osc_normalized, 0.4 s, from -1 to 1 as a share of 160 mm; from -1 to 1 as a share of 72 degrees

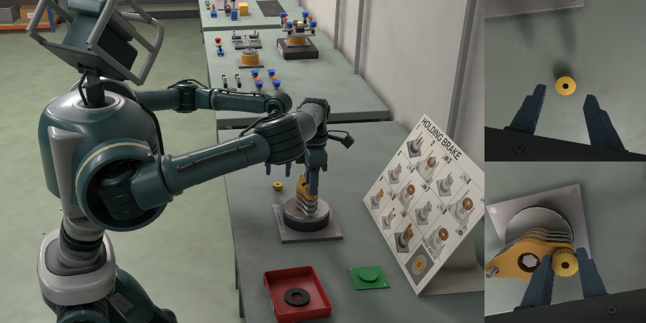R 526 -43 139, 0 0 -100, -20 -98 0, 28. L 528 196 65, 1 0 -100, -86 52 0, 47. Base. Camera -27 -1226 883, 27 85 -46, 95 -31 -1

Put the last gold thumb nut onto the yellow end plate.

[0.001, -0.003, -0.001, 0.007, -0.001, -0.648, 1.00, 0.000, 0.000, 0.000, 0.000, 0.000, 0.000, 0.15, 0.000, 0.000, 0.000]
